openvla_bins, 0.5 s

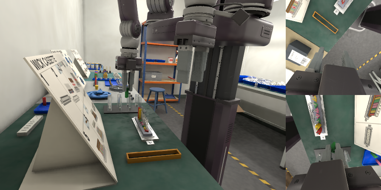R -62 -29 684, -7 96 26, -94 2 -35, 13. L 116 -43 417, -6 97 24, 76 -11 64, 50. Base. Camera 284, 6 -97 -24

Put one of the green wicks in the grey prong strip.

172 144 96 127 145 133 27 128 128 128 128 128 128 136 128 128 128
